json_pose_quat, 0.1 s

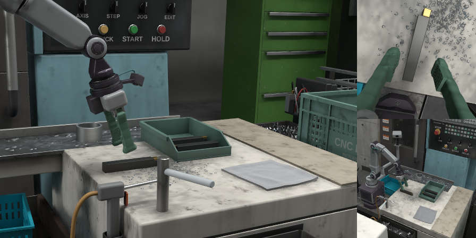R 368 -1 866, 31 0 -95, 0 -100 0, 48. Camera -39 -1016 1169, 46 86 -22, 89 -46 3
{"arm": {"position": [0.368, -0.001, 0.866], "rotation": [0.001, -0.988, -0.002, -0.154], "gripper": 0.048}}

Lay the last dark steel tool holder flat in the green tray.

{"arm": {"position": [0.373, 0.001, 0.855], "rotation": [0.005, -0.988, 0.001, -0.152], "gripper": 0.040}}
